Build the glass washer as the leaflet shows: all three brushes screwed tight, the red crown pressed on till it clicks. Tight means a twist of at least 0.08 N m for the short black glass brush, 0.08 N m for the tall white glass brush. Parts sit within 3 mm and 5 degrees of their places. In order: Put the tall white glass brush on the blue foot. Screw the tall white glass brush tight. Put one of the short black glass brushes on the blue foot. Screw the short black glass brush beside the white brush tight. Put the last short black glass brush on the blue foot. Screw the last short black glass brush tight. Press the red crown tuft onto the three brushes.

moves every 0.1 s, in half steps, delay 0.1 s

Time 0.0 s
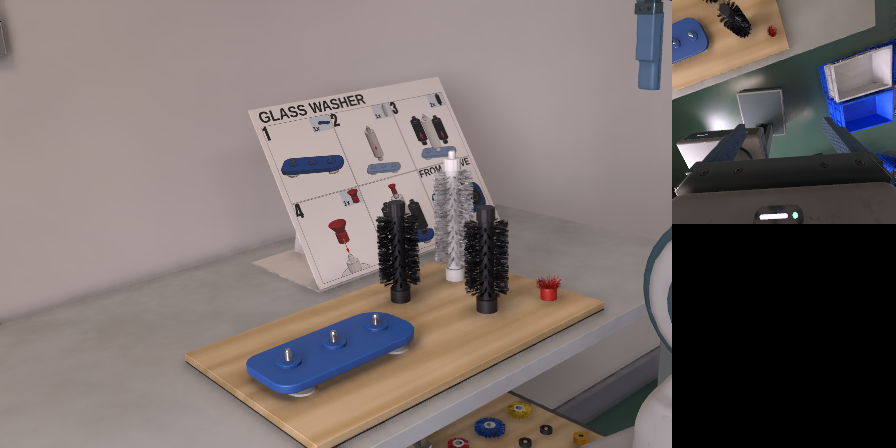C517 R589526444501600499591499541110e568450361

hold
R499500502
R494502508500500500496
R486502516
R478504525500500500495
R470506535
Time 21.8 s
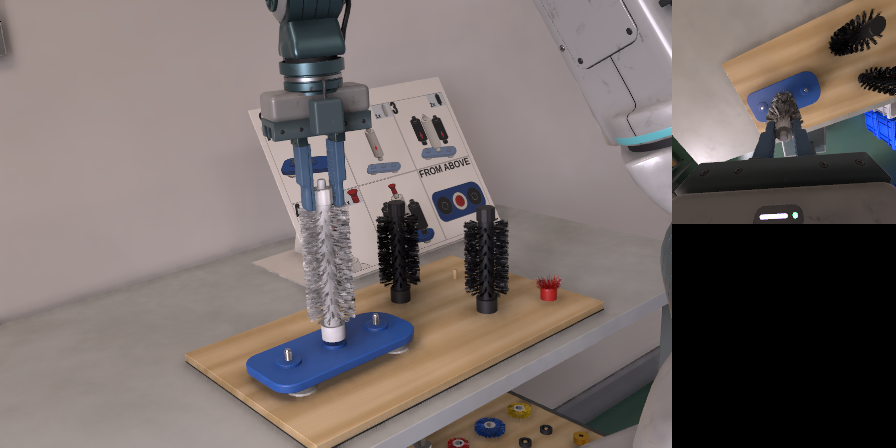C517 R491554452501600499595499532023e520461378

R501498504500534500500
R501498502500532500500
R502498501502532501500
R502498501501532502500
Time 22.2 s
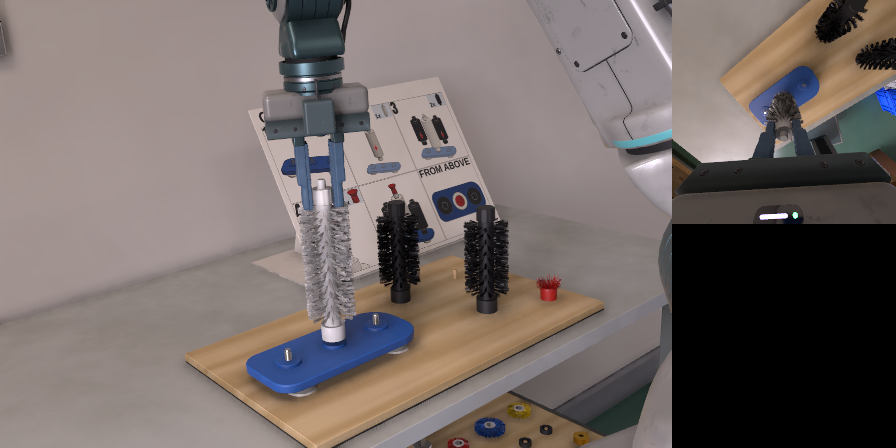C517 R491554452501600499600499506023e519462377

R501498504500534500500
R501498504500534500500
R501498504500534500500
R502498501502532499500
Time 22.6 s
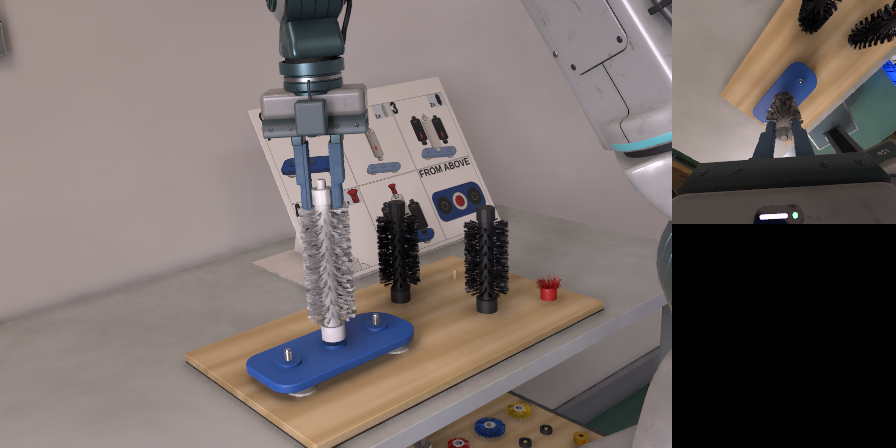C517 R490554452501600499599499486023e517462377

R502498501502532499500
R502498501500534500500
R501498504500534500500
R501498504500532500500
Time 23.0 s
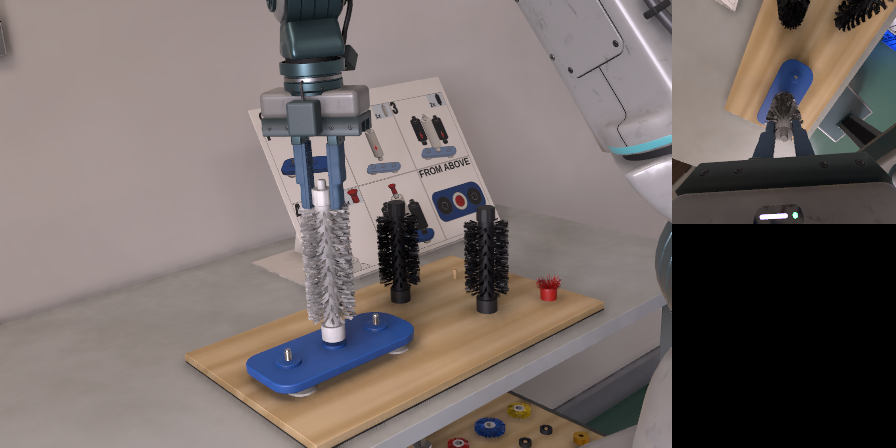C517 R490554452500600499592499460023e515463376

R501498504500532500500
R502498501502530501500
hold
R503498503500506500500
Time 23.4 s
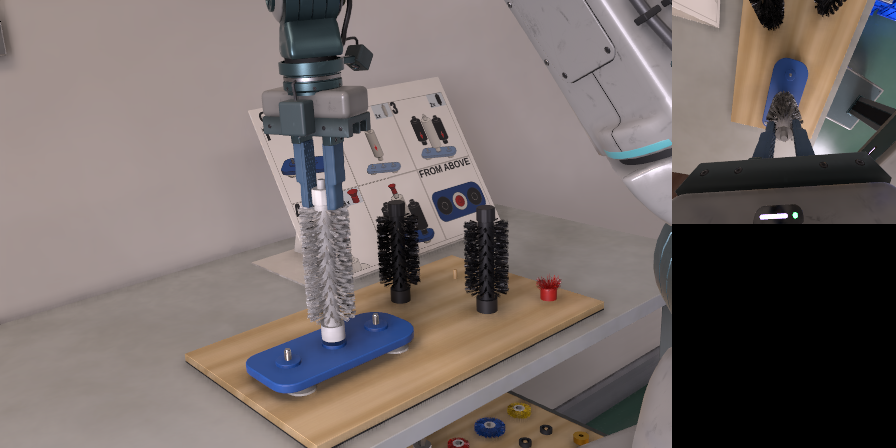C517 R490554452500600499583499444023e514464375

hold
R502498501
R502498501500510500500
R502498501500540500500
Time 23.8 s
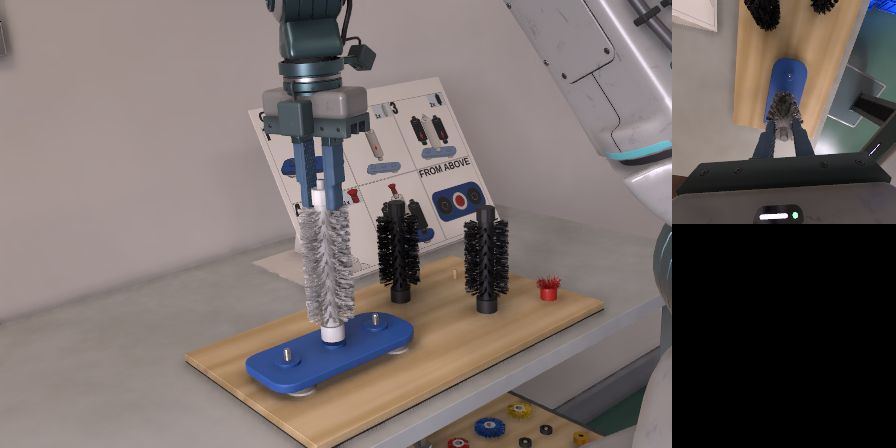C517 R490554452500600499581499441023e514464375

R503498503500568500500
R503498503500582500500
R503498503500586500500
R501500504502586499500
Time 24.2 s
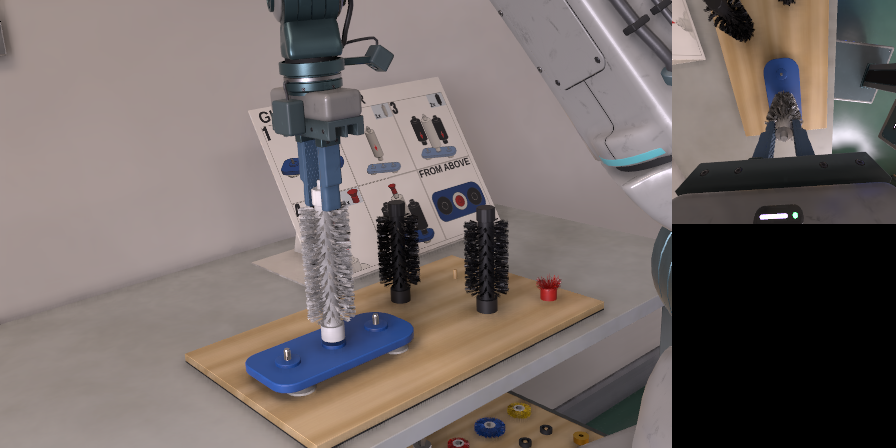C517 R489554452499600499545499411023e509466373

R501500502502586499500
R503498503502584499500
R503498503502584499500
R503498503502584499500
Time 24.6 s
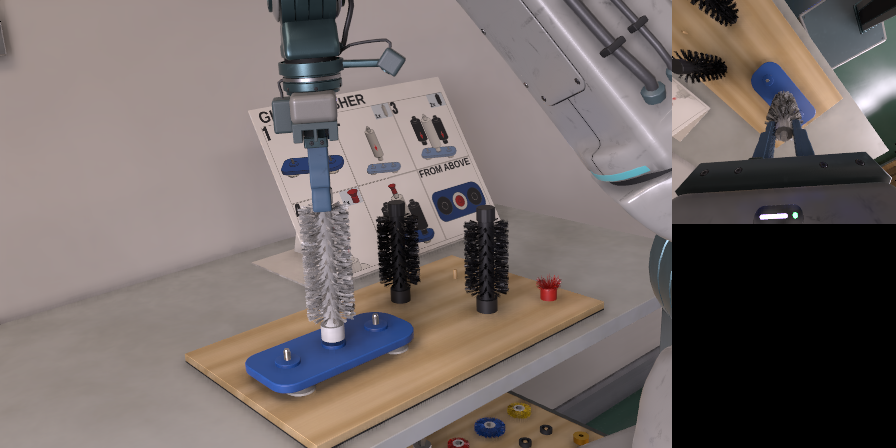C517 R489554453499600499493499400023e505469371

R503498503502586499500
R503498503502586499500
R503500503502586499500
R503498503502584499500
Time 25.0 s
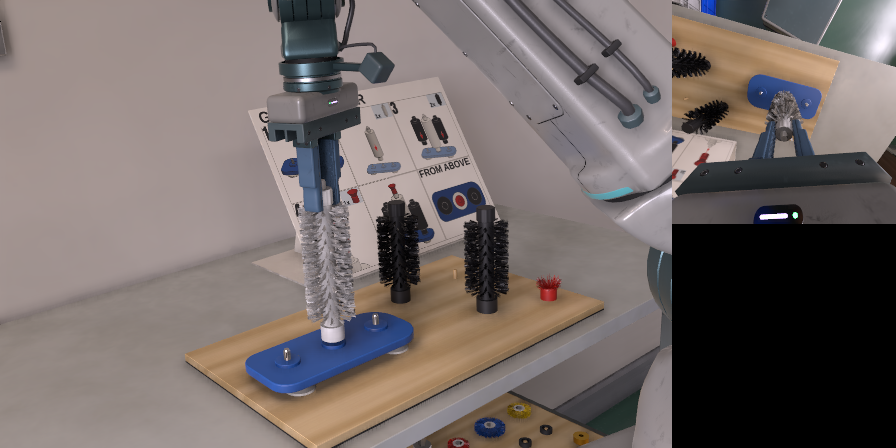C517 R489554454498600500438499422023e498474369

R503498503502584499500
R503498503502576499500
R502498501502546499500
hold
